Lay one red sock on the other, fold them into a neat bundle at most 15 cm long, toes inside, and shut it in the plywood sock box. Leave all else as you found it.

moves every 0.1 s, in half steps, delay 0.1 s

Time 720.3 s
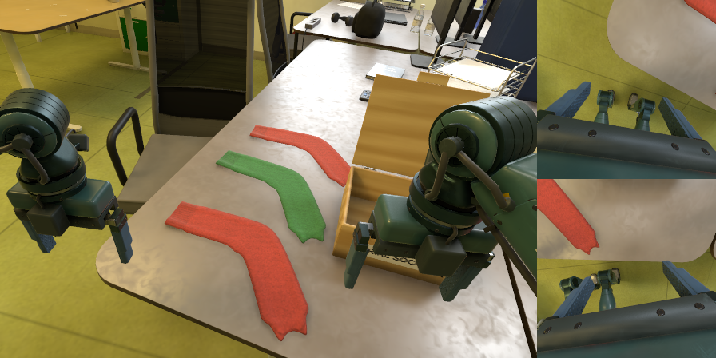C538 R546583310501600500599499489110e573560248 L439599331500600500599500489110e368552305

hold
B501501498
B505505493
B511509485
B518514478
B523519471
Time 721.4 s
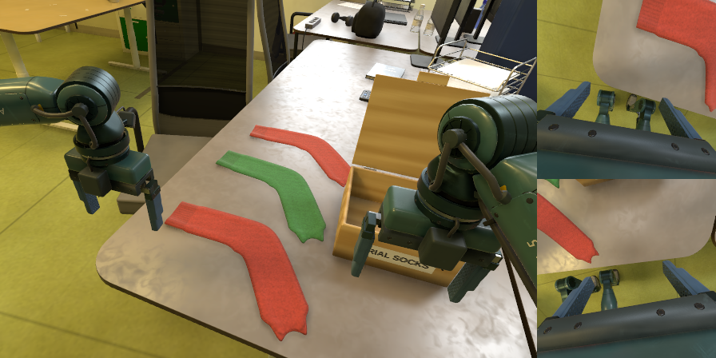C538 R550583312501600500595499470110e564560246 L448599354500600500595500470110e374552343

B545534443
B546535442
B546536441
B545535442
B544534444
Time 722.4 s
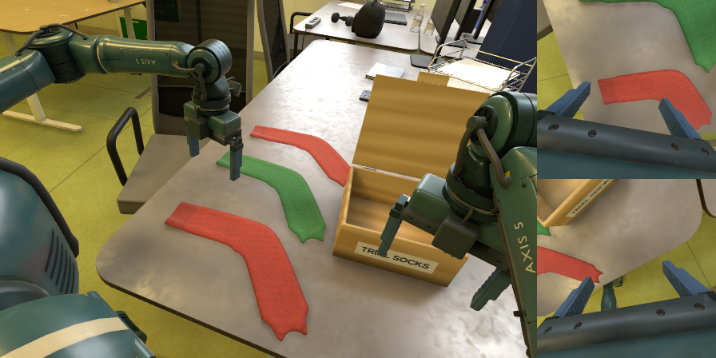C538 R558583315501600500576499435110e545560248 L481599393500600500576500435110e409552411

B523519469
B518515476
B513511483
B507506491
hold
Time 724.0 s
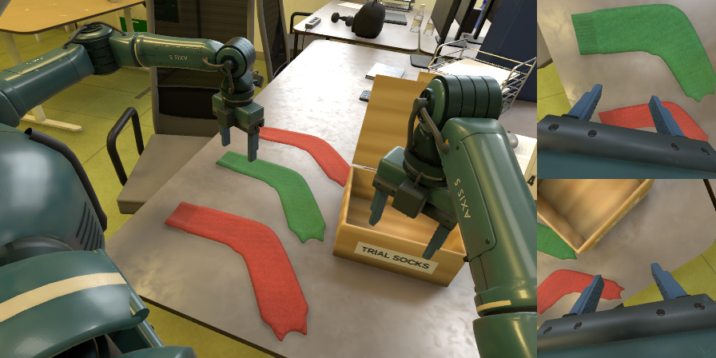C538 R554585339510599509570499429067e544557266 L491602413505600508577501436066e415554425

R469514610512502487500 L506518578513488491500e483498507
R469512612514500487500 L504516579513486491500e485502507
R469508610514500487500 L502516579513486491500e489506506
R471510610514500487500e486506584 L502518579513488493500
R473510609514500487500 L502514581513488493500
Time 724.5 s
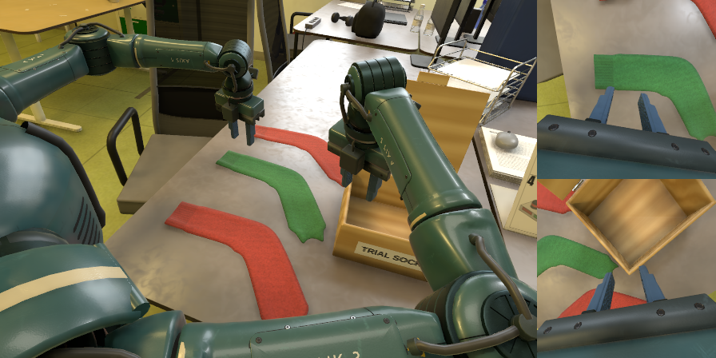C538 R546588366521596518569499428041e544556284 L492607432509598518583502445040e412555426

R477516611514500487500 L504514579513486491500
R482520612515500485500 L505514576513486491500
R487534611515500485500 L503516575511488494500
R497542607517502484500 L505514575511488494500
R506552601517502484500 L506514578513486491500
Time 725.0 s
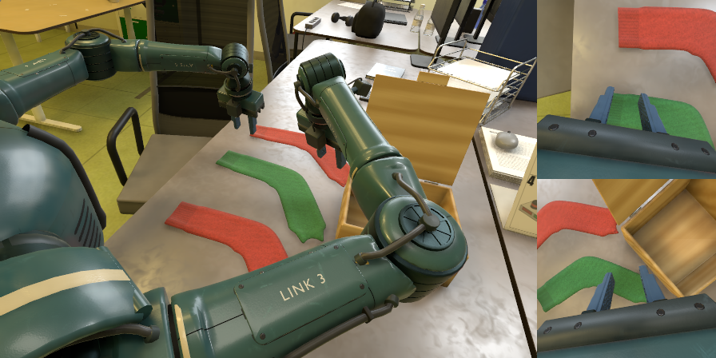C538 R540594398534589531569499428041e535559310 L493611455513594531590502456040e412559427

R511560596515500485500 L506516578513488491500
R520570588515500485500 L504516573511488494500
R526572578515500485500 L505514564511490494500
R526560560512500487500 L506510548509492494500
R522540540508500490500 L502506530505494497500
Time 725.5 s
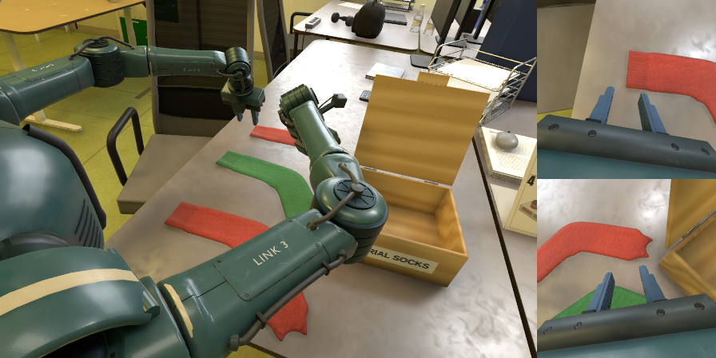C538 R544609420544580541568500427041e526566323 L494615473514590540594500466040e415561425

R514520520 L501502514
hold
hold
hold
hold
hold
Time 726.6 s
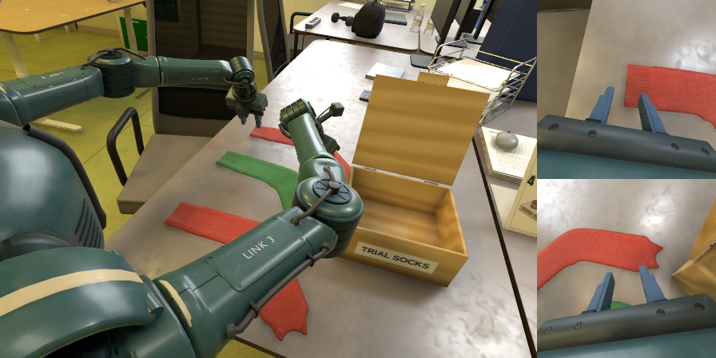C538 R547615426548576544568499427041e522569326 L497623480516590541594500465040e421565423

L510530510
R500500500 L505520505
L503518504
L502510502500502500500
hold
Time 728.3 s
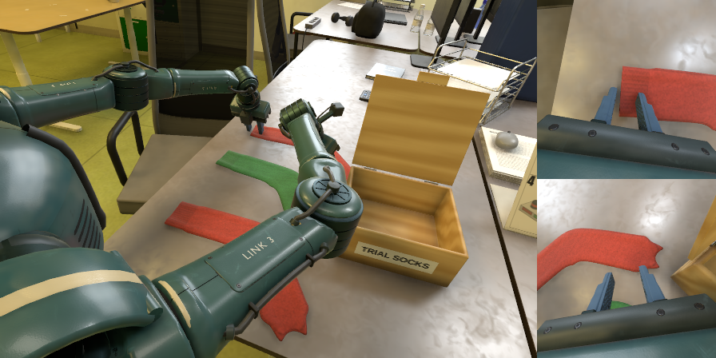C538 R547615426548576544568499427041e522569326 L500629482517590540593499463025e430570417

L508508498500500502490
L507508496500500502492
L505508497500500502495
L507508496
L505506497
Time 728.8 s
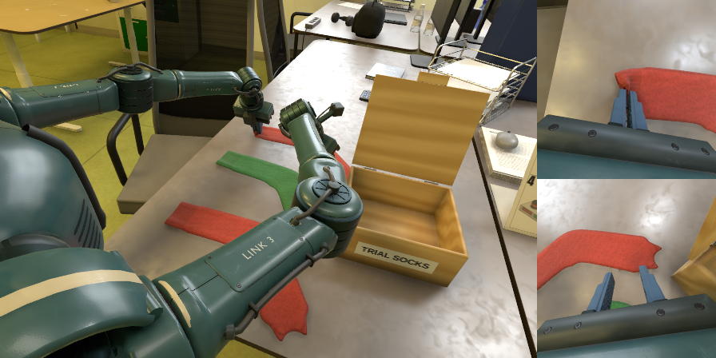C538 R547615426548576544568499427041e522569326 L502629482516590541593500463003e434570414

L495498503498500500500
L480488510
L461486520
L452488524
L457496521
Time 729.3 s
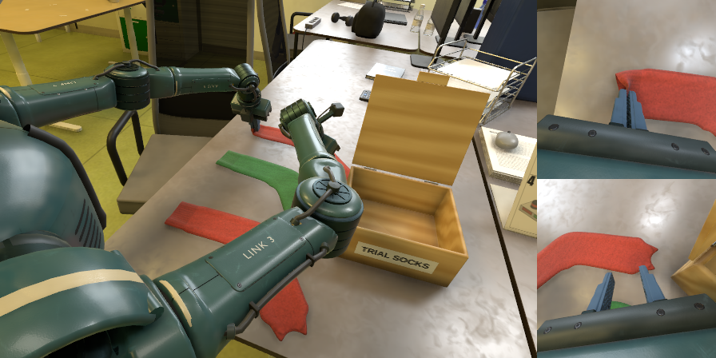C538 R547615426548576544568499427041e522569326 L497627484516590540593500463003e425569420

L466498515
L481500508
hold
hold
hold
R507514505500504500500
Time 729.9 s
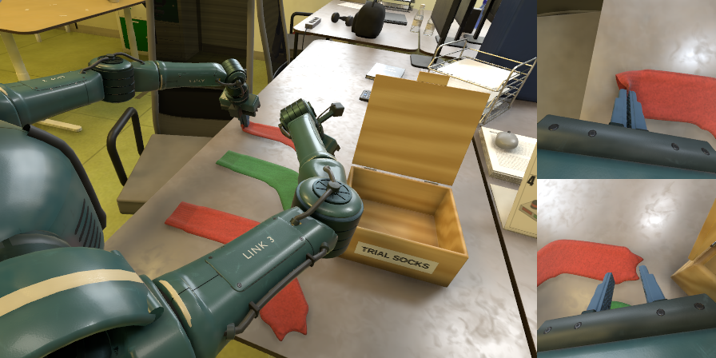C538 R547615426548576544568499427041e522569326 L491626487516590540593500463003e421568423

R516530509500508502500
R523546514498512502500
R525550513498514502500
R518542511498510500500
R513528505500506500500
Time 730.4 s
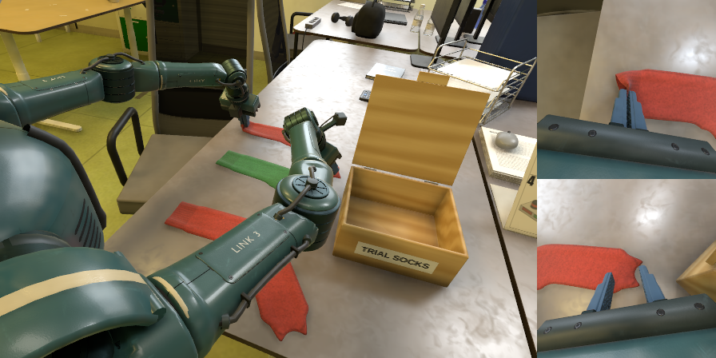C538 R552624428550577539562500421041e513574334 L491626487516590540593500463003e421568423

R506520501
R504516501500502500500
R502510500
hold
hold
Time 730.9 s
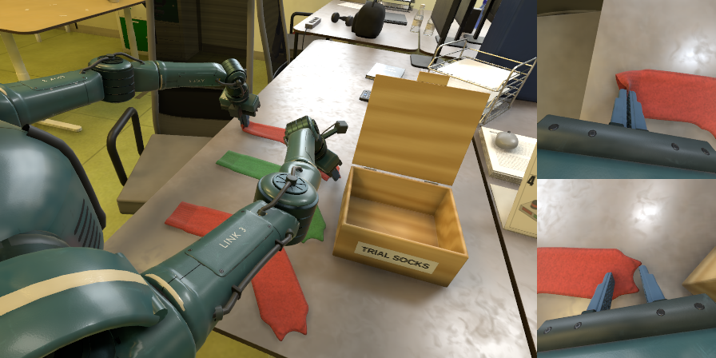C538 R553628429551577538560500420041e511575335 L491626487516590540593499463003e421568423

R498508502498500500488
R495508507498500500476
R493508507
R495508505498500500478
R495510505
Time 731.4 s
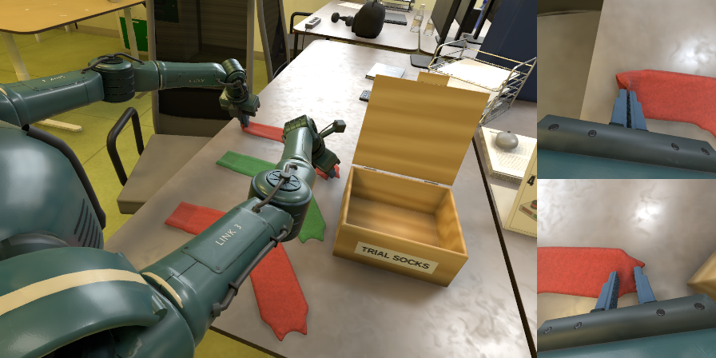C538 R552628431551577538560500420016e507575337 L491626487516590540593499463003e421568423

R495510505498500500494
R493510505
R493506504 L500498500
R489490496498500502500 L498484492
R489468486 L495464485
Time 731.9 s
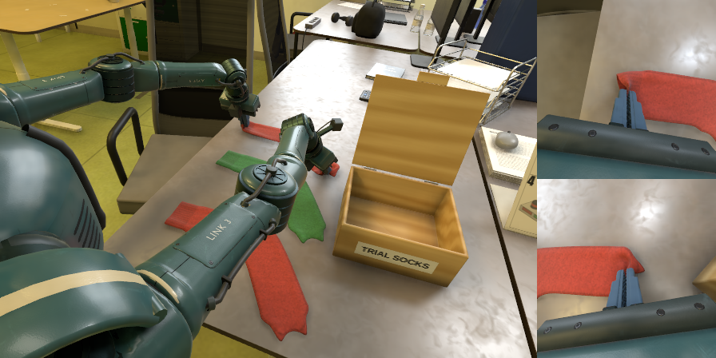C538 R550628432551577538560499420003e505574338 L491626487516590540593500463003e419567423

R491434473498502502500 L493436475498500500500
R487410466497502505500 L489418465
R485402456495500507500 L489416453496500503500
R485408444495500507500e558460452 L486424440
R484426428494500509500 L487438423495502503500
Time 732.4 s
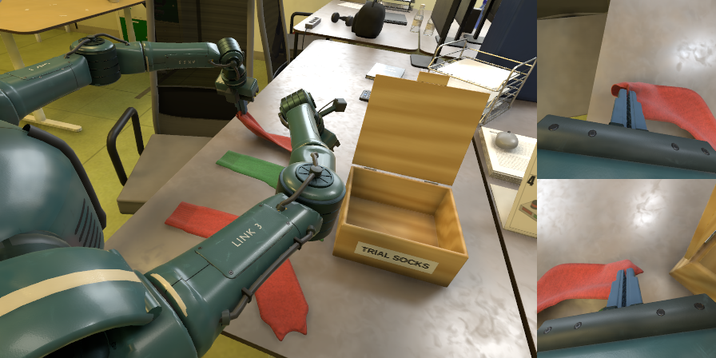C538 R547611425549580536560500420003e519566330 L489609479516591539593500463003e412559427

R480442412492502512500 L486452411492502502500
R478464400490502512500 L484472401491502504500
R474480393489502515500 L481488394491502504500
R475494387489502516500 L478498390491500504500
R475502385489502515500 L478502390491500504500
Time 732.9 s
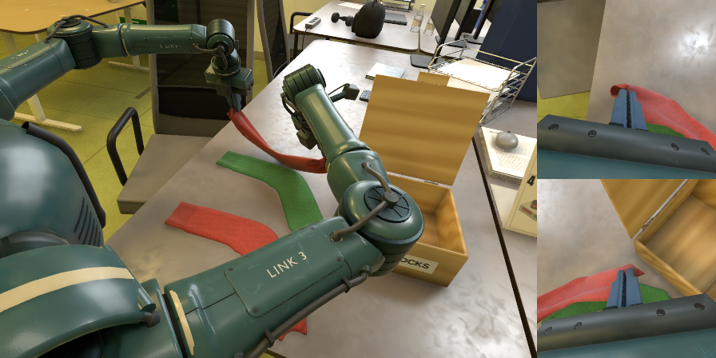C538 R541597398540587529559500419003e536560307 L484598452514593533592500462003e401552429

R477508384489502515500 L480502392491502504500
R475506387489502516500 L482502389491502504500
R476504389487502517500 L480504390491502504500e505488497
R474504391487502515500 L478506390489502504500e509488496
R472506391489502515500 L476506393489502506500e514496497
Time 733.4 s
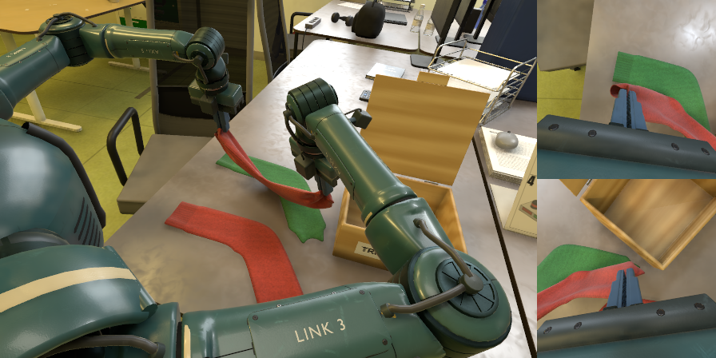C538 R535598368529594520557500418003e544562286 L479599423512596526592499461003e400551429

R472510391491502514500 L478508392491502504500
R471518394491502514500 L477516394493500504500
R470524400490502512500 L474522403493500504500
R476522423 L479522425
R486516450495500505500 L484518448496502501500
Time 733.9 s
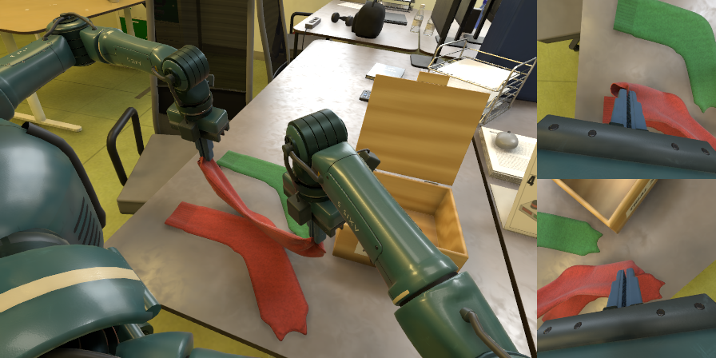C538 R528602343519597513556500417003e545564268 L473601398509598520592500460003e404551428

R493510475 L491510473
hold
hold
hold
hold
hold
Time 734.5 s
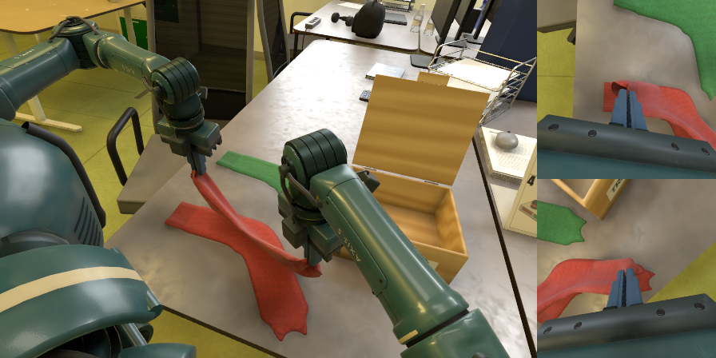C538 R526604336517598511556499417003e544564262 L470604391509598518591499459003e406552428

R492514491 L495516493
R485530485 L489532484
R477546476500502500500 L481546477
R470556473 L475554476500502500500
R470558473 L475558476
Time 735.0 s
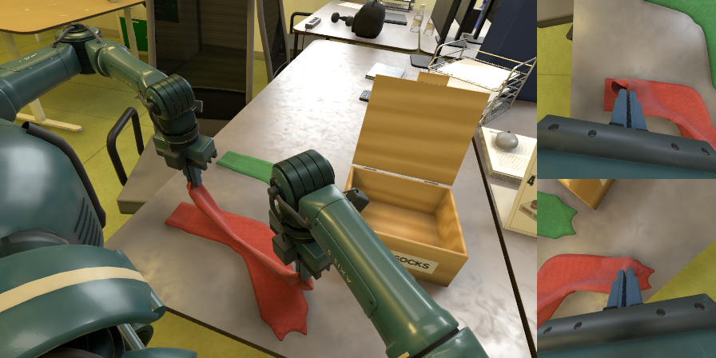C538 R522611332517598511556499417003e544567259 L467611388509598518591499459003e407555428

R474554475500502500500 L479558476
R479550478 L482554479
R485544485 L485546485
R490536490 L488536490e504514497
R495526493500500500527 L493526493500500500527
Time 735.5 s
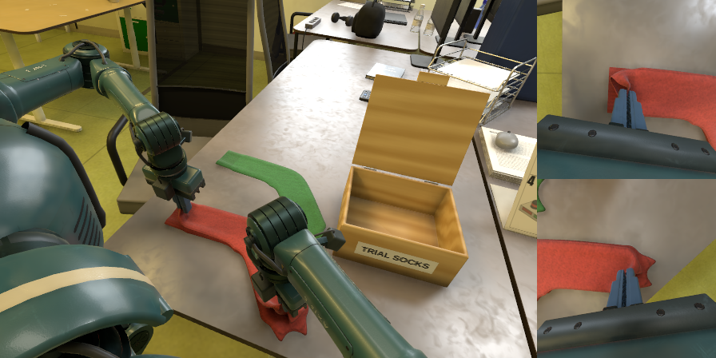C538 R516625327517598511555499416003e542573254 L462626382509598518591499459003e407564428

R497512495
L500502498
hold
hold
hold
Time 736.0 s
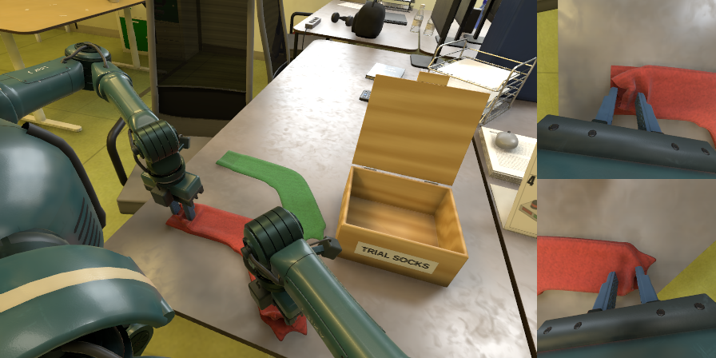C538 R516627326517598510555499416030e542574254 L462627382509598518591499458030e407564428

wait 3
R502498498499504504536 L500488500
R503494495497510507500 L498476500
R505490493496516511500 L489466504496498503500
R504490491493522514500 L477460509491494504531
R506496489493524516500 L466466515487490505500
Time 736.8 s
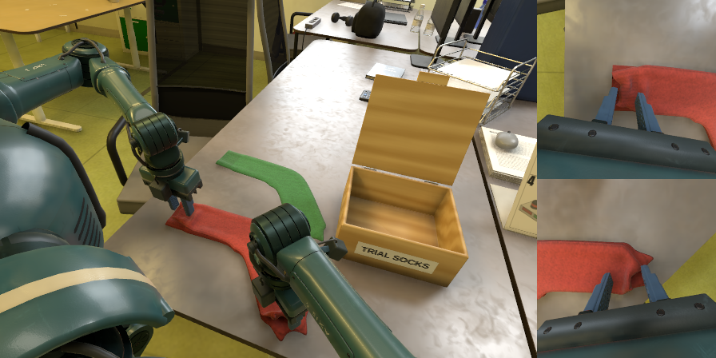C538 R516625325512599507547500412055e542573253 L460622383508598516591499460030e404561429

R506504489493524516500 L456476517483488507500
R506512489493520514500 L455482517483488507500
R504518491494514509500 L458486516485488507500
R503520495497508505500 L470490514489490504500
R502516498 L480494510493494504500
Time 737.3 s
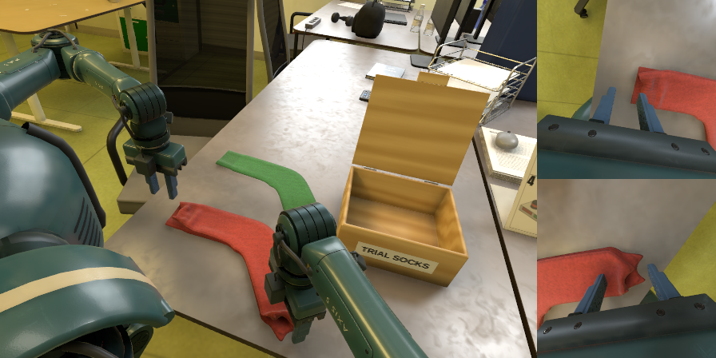C538 R518628322501600499531499405066e541573251 L449616387502600503595499470044e388560431

R500510500500502500500 L491496504
hold
L500500500
hold
R500504500498500500486
R499504504
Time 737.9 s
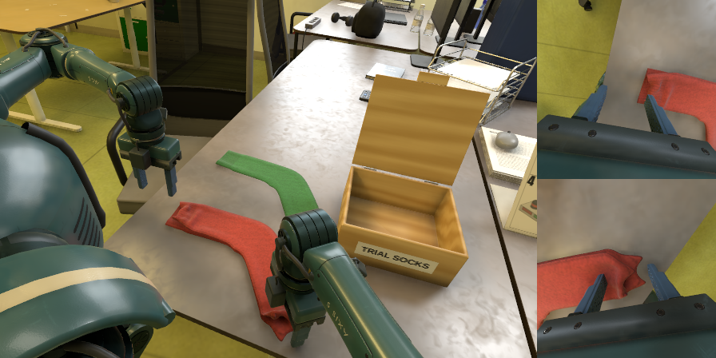C538 R518629322501600500530500405066e541574251 L447615388500600501596500471061e386560431

R496504511500500500472
R496504513
R496506511498500500490
R498506511498500498490
R496506513498500498490
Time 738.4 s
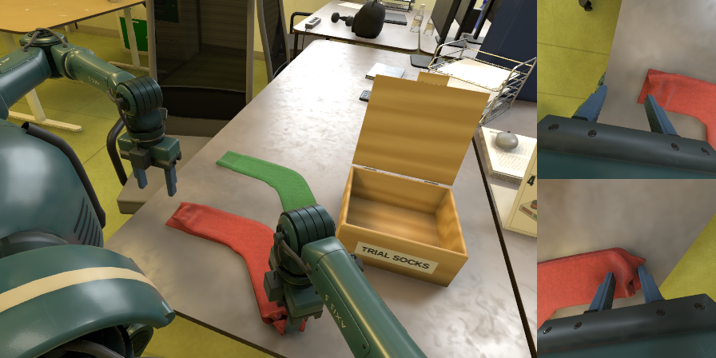C538 R517629325500600500530500404037e542575254 L447615388500600501596500471061e386560431

R497506515498500500490
R497506515498500500490
R497506515500500500490
R497504515500498500491
R493486518500494500492
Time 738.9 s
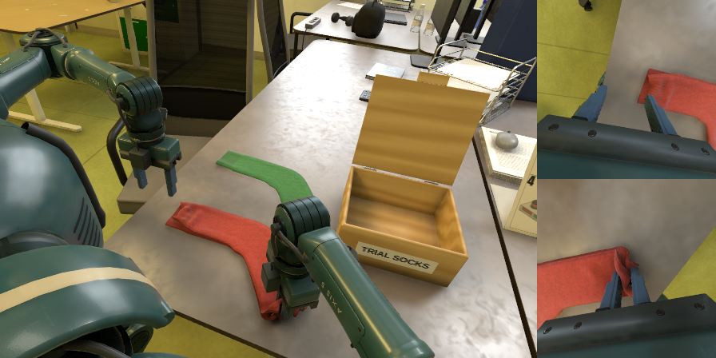C538 R516629329500600500530500404012e542576259 L447615388500600501596500471061e386560431

R490464520500488498500
R482444532500482498500
R474434544500478500500
R469440557500478500500
R464452564500480500500
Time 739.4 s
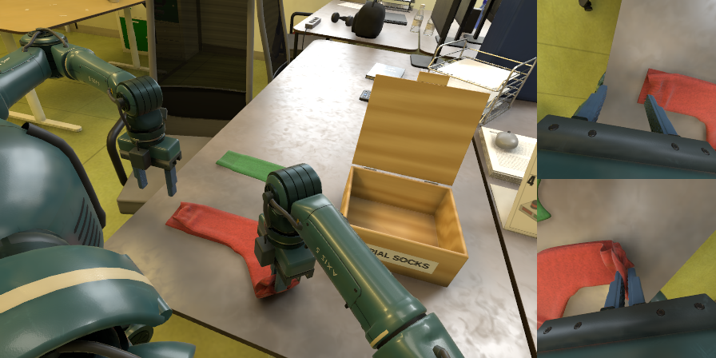C538 R511617337501600500543500410007e544572273 L447615388500600501596500471061e386560431

R459468571500482500500e494482593
R456478576500482500500
R455490578500482500500
R454502576500482500500
R458520574502480500500
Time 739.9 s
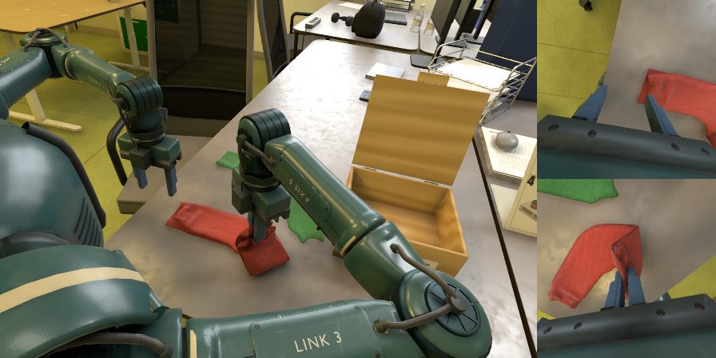C538 R500611357501600499558499418007e540569298 L447615388500600501596500471061e386560431

R461534571502480500500
R467546558500482500500
R474552544500484502500
R485550527502490502500
R493540514502494500529
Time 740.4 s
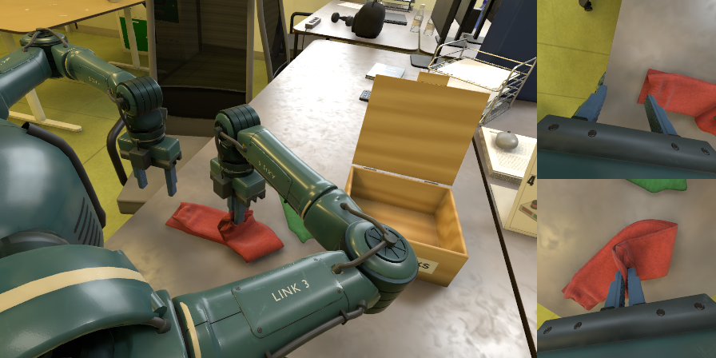C538 R491621373500600499570499429007e533574311 L447615388500600501596500471061e386560431

R497520505
hold
hold
hold
hold
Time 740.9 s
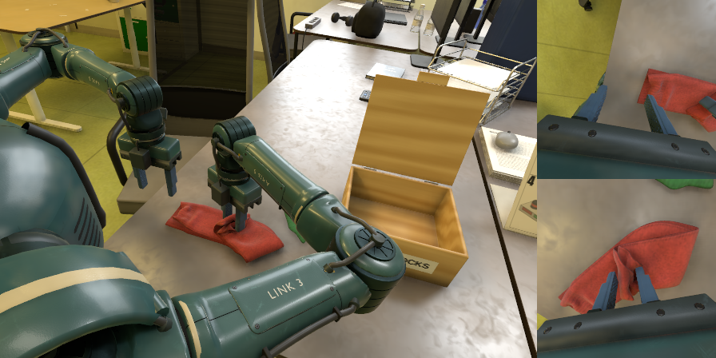C538 R490625374501600500571499430036e532576312 L447615388500600501596500471061e386560431

hold
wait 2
R498478500
R498454500
R502428498
R512414489500502500500e511442494
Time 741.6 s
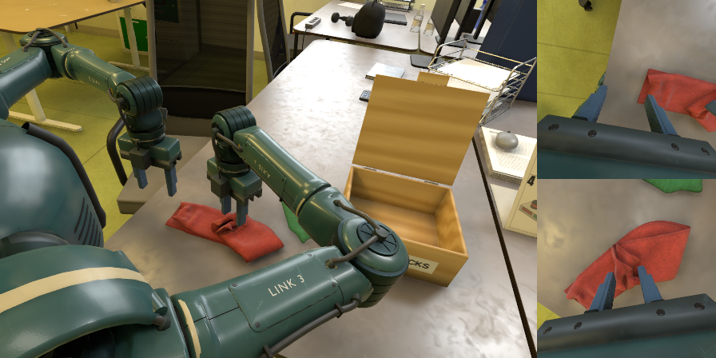C538 R490616374501600500571499430036e533571312 L447615388500600501596500471061e386560431

R537424470502504498500e526434466
R560446451503504495500 Le500496500
R575470436503504495500
R580482431505504495500
R582492429505506495500 L500502500498500500500
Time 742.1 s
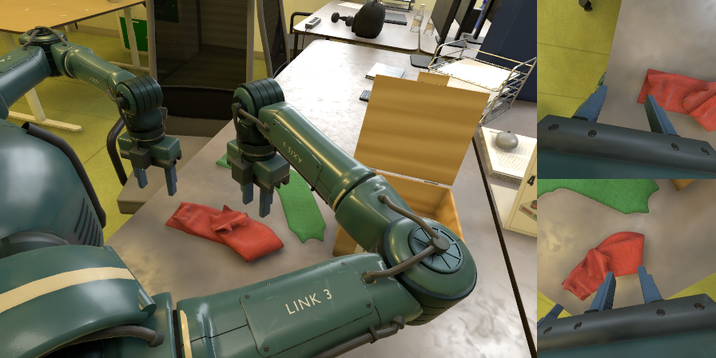C538 R506603360504600503569499427036e541561295 L447615388500600501596500471061e386559431

R582492429503506495500
R582492429503506495500 L500500500
R584492428503506495500 L502502500
R584490430503506493500 L515510493
R584488432505504493500 L530522488
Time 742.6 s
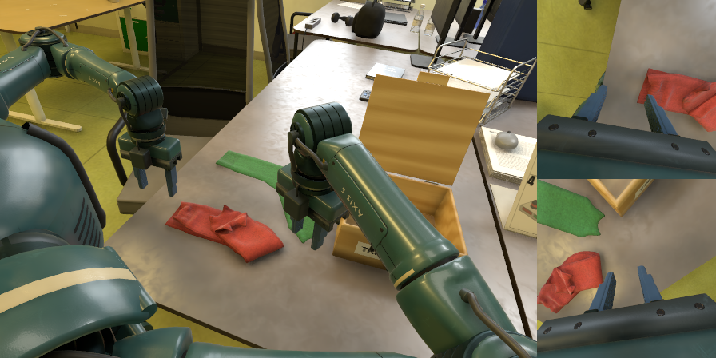C538 R528600341509599507565499424036e545561267 L449616387500600500596500471061e387560431

R582488433505504493500 L544536483
R580490431503506495500 L549546482
R580488431503506495500 L534548487
R576488434503506495500 L513542493
R561490447503504495500 L500530500
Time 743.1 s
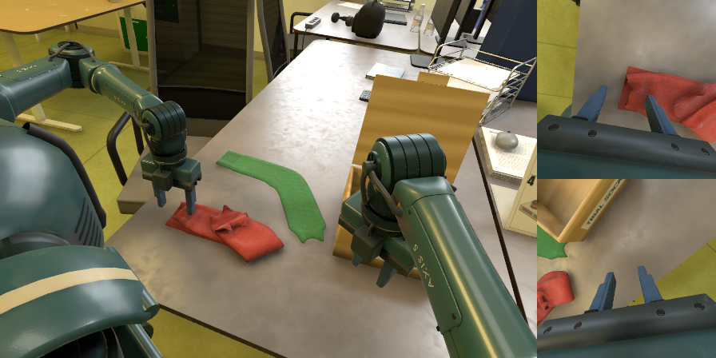C538 R550597323514598511561500421036e540561244 L458627384500600500596500471061e398566430

R542494463503504495500 L500522500
R523496481
L498506500
hold
hold
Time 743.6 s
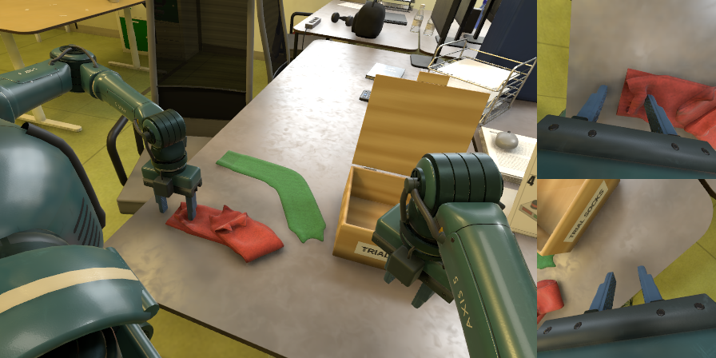C538 R555596318516598512560500420036e538561239 L458629384501600500596499471061e398567430

L504506499500500502487
L507506496500500502473
L511504496
L509504496500500502469
R500500500 L510506498
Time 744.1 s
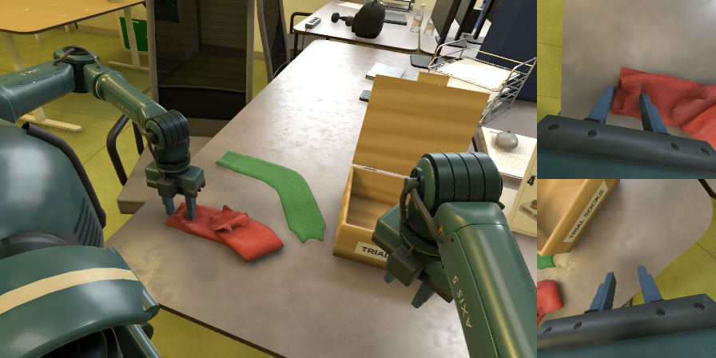C538 R555596318517598512560500420036e538561239 L460629383502600500596498471033e401567429

L509506496501500504475
L509506496
L509508496500500502492
L509508496
L511504496500500502500
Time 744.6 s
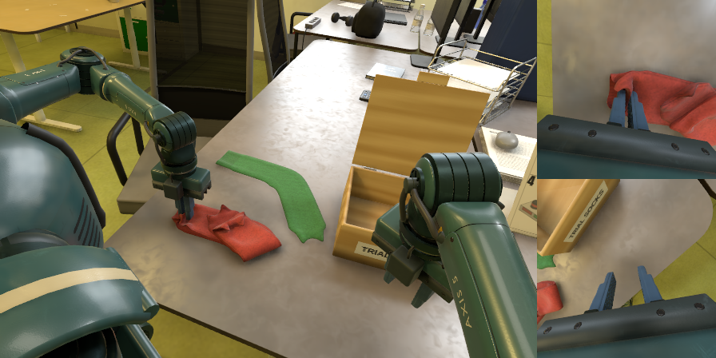C538 R555596318517598512560499420036e538561239 L463629382501600500596499471006e404567429

L511488494501504506500
L513468491502510510500
L522446487505516513500
L531432484507520517500
L540432478507520517500
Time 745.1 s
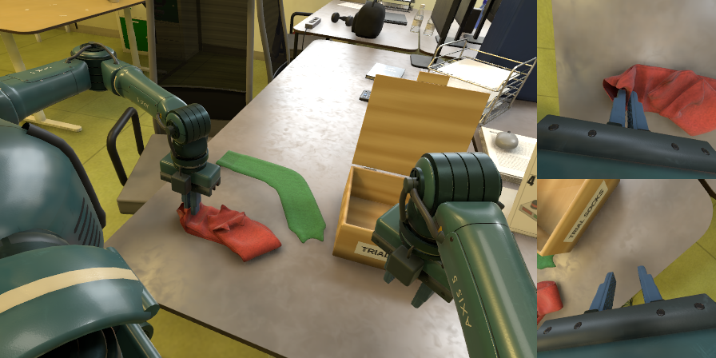C538 R555596318517598512560499420036e538561239 L468621380493600503593508463006e412564427

L548440474507520517500
L558454472509520516500e584452449
L567468468509520516500e585444436
L571484465511520516500e587454423
L570500464511520514495e581466416
